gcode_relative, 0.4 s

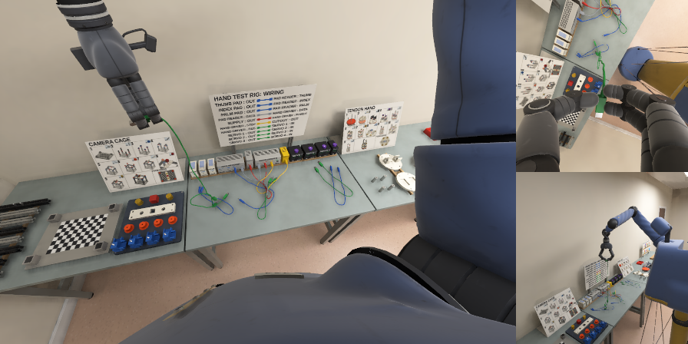R 538 171 622, 0 0 -100, -92 -40 0, 7, tips 0 -17 158, 15 11 160, -15 14 160. Base. Head -12 52. Camera 130 -18 874, 60 -13 -79, -21 -98 0

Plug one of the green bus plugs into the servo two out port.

G91 G1 X13.8 Y-12.7 Z-15.5 A-0.3 B-0.6 C-13.7 S0.0
